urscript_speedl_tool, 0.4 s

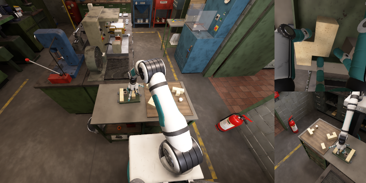R -36 842 634, 0 100 2, -77 -1 64, 64, tips 0 -40 146, 111 -36 131, 23 32 146, -24 33 147, -113 -37 129. Base. Camera 893, 0 80 61, 100 0 0

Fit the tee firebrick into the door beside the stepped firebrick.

speedl(in_tool([-0.022, -0.019, -0.149, 0.01, 0.01, 0.06]), a=5)
rq_move(152)
set_thumb([0.000, 0.000, 0.000])
set_index([0.000, 0.000, 0.000])
set_middle([0.000, 0.000, 0.000])
set_ring([0.000, 0.000, 0.000])
set_little([0.000, 0.000, 0.000])
set_base([0.000, 0.000, 0.000])
